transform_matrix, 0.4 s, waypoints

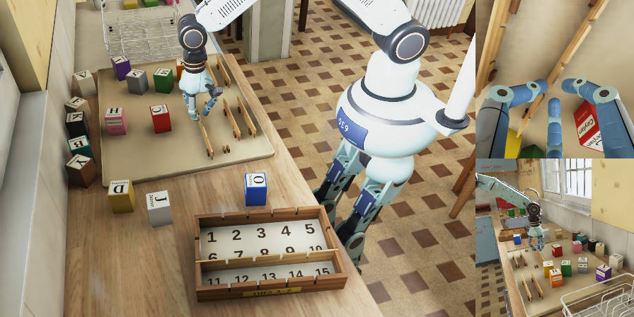R 563 -151 70, 0 0 -100, 99 -16 0, 22, tips 0 -19 146, 16 9 147, -17 9 147. Base. Camera 863 754 764, -31 -66 -68, -90 43 0
matrix: 0.158 0.987 0.001 0.563 0.987 -0.158 0.001 -0.151 0.001 0.001 -1.000 0.070; gripper: 0.022; thumb: 0.000 -0.019 0.146; index: 0.016 0.009 0.147; middle: -0.017 0.009 0.147
base: 0.000 0.000 0.000

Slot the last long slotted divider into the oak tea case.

matrix: 0.157 0.988 0.002 0.560 0.988 -0.157 -0.002 -0.148 -0.001 0.003 -1.000 0.043; index: 0.016 0.010 0.147
